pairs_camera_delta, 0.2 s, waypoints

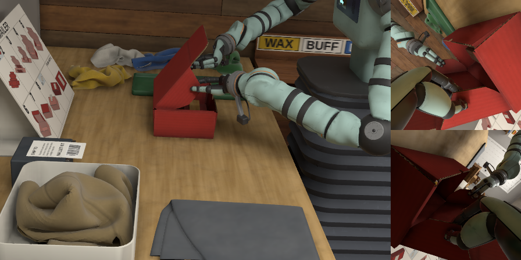R -12 -190 1716, -96 22 -16, 25 47 -85, 0, tips 13 33 104, 17 44 105, 5 42 104. L -1 -108 1520, -98 6 18, -16 32 -93, 0, tips 14 -34 104, 20 -44 105, 4 -43 104. Base. Camera 645, 7 -91 -40

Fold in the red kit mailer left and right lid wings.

R: position x=+3 y=+9 z=+3 rotation rx=-0.1 ry=-0.7 rz=+1.6 thumb thumb_x=+1 thumb_y=+18 thumb_z=-7 index index_x=+0 index_y=-10 index_z=-4 middle middle_x=+0 middle_y=-8 middle_z=-5 | L: position x=+3 y=+9 z=+5 rotation rx=-0.2 ry=-0.3 rz=+1.8 thumb thumb_x=+1 thumb_y=-20 thumb_z=-9 index index_x=-4 index_y=+16 index_z=-8 middle middle_x=+0 middle_y=+3 middle_z=-2 | base forward=+0 left=+0 turn_left=+0.0
